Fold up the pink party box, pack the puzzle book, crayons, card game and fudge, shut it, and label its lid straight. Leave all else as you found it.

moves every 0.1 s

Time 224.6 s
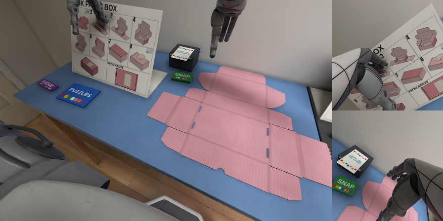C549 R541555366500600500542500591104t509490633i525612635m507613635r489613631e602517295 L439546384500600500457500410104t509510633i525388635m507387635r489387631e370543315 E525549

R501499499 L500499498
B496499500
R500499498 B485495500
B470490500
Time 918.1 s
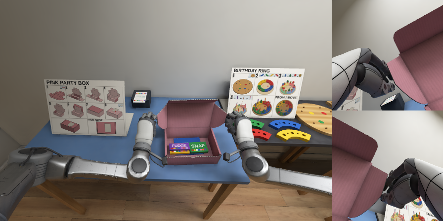C541 R572619367489548587516415549004t517540634i525560635m507561636r489561632e644590268 L488618366514547587503588452005t517460634i526439636m507439636r489439632e394608305 E500541

Ri499499500
hold
hold
R497499497i500499500 L503499496500499501500
R495499495 L505499493
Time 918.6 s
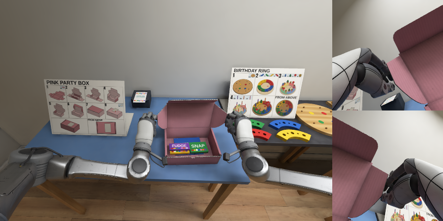C541 R572619366489548587516415549004t517540634i525560635m507561636r489561632e644590268 L488618365514547587503588452004t517460634i525440635m507439636r489439632e395608305 E500541

R493499494i500500501 L506499493i500499501e507501504
R492498495 L506499495e507500504
R491498495 L506499497
R491499495501501499500 L506498497500499501500
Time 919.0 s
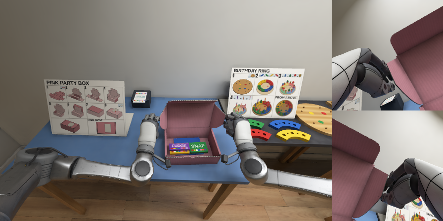C541 R569619365489548587517415549005t517540634i525561636m507561636r489561632e643592268 L491618363513547587503588452005t517460634i525439636m507439636r489439632e398609306 E500541

R491499495e496505506 L506499496
R491500496i501499499 L506499497
R491499497 L507499497
R491499496 L507499497
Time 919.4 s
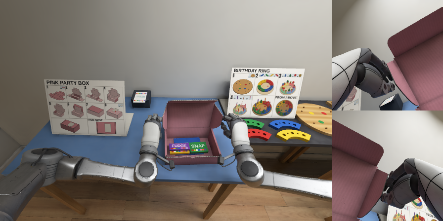C541 R566619363491548587516414548004t517540634i525560635m507561636r489561632e642594270 L494618362512547587503588452005t517460634i525439636m507439636r489439632e401611307 E500541

R491499496 L507499497501499500500
R491499497500501500500i500501500 L507499498
R492499498 L506499499
R493499499 L504499499
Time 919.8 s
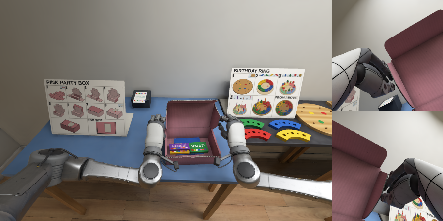C541 R563619362491548587517414548004t517540634i525560635m507561636r489561632e640597271 L497618361511547588503588453005t517460634i525439636m507439636r489439632e405613307 E500541

R494499500 L503499499
R495499500i500501500 L502499499
R496499500 L502499499i500500499
R496499499 L502499499500499500500
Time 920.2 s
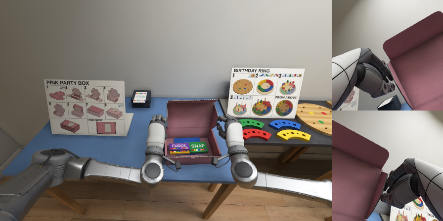C541 R561619362491548587517414548004t517540634i525560635m507561636r489561632e639598272 L498618361511547588503588453005t517460634i525439635m507439636r489439632e406613308 E500541

Ri500501501
Li501500500
L499499499
R499499500 Li501500501
